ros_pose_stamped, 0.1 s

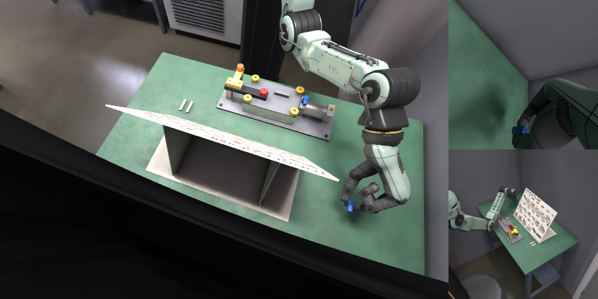R 733 388 892, 48 -24 -85, 50 86 4, 3, tips 20 40 148, 22 69 150, 8 54 76, -13 51 68. Base. Camera 914 135 1405, -37 -14 -92, -33 94 -1
pose: {position: {x: 0.7332, y: 0.3881, z: 0.8923}, orientation: {x: 0.257, y: 0.926, z: -0.053, w: 0.272}}
gripper: {position: 0.0027}
thumb: {thumb_x: 0.0197, thumb_y: 0.0396, thumb_z: 0.1478}
index: {index_x: 0.0221, index_y: 0.0692, index_z: 0.1496}
middle: {middle_x: 0.0085, middle_y: 0.0537, middle_z: 0.0759}
ring: {ring_x: -0.0134, ring_y: 0.0513, ring_z: 0.0676}
base: {forward: 0.0000, left: 0.0000, turn_left: 0.000}

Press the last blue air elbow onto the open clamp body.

pose: {position: {x: 0.6969, y: 0.3871, z: 0.8994}, orientation: {x: 0.252, y: 0.927, z: -0.057, w: 0.271}}
gripper: {position: 0.0000}
thumb: {thumb_x: 0.0220, thumb_y: 0.0506, thumb_z: 0.1448}
index: {index_x: 0.0236, index_y: 0.0588, index_z: 0.1462}
middle: {middle_x: 0.0085, middle_y: 0.0534, middle_z: 0.0761}
ring: {ring_x: -0.0134, ring_y: 0.0514, ring_z: 0.0675}
base: {forward: -0.0002, left: 0.0000, turn_left: 0.000}
